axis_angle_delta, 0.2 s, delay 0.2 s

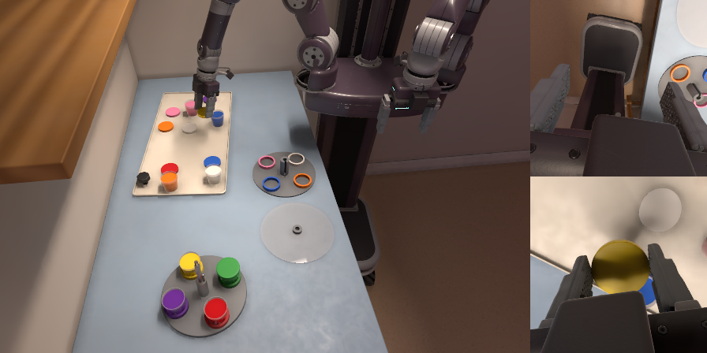R -21 -568 110, 15 -18 -97, -74 -67 1, 58. L 349 -7 323, 0 0 -100, 0 -100 0, 94. Base. Camera 1038 -336 853, -70 -1 -72, -1 100 0

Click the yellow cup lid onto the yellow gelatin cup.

right position: 10.6 0.8 0.4; rotation: 0.02 -0.08 1.00 6.3; gripper: 4.3
left position: 0.0 0.1 0.0; rotation: -0.59 0.81 -0.02 0.1
base: 0.0 0.0 0.0
